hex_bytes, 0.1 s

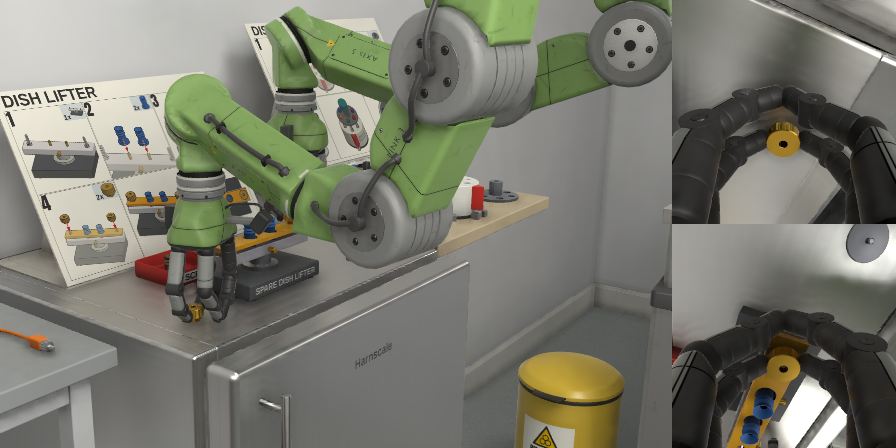R -58 332 1283, 0 100 0, 97 0 -26, 0, tips 18 -5 145, 18 5 146, -18 17 147, -18 -18 146. L -163 405 1051, 0 100 0, -30 1 -95, 0, tips 18 4 145, 18 -6 146, -18 -17 146, -18 17 146. Base. Camera 422, 0 27 96, 100 -1 0

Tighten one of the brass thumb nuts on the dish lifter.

7FF81A7FC7FE8019C3FFF800800800800800800800800800800800800800800800800800800FFF800800800800800800800800800800800800800800800
